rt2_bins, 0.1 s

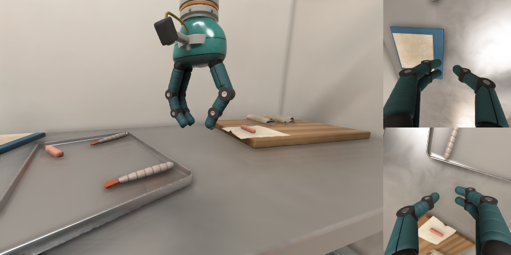R 428 -120 921, 0 0 -100, 78 63 0, 30, tips 0 -24 146, 12 23 147, -12 23 147. L 507 308 935, 19 0 -98, -98 1 -19, 21, tips 0 20 145, 12 -19 146, -12 -18 147. Base. Head -18 12. Camera 184 -29 961, 93 -30 -21, -31 -95 0

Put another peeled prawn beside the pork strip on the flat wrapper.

0 123 137 127 128 129 118 194 128 128 128 128 128 128 128 128 128 128 128 128 128 128 128 211 128 128 128 128 128 128 128 128 128 128 128 128 128 128
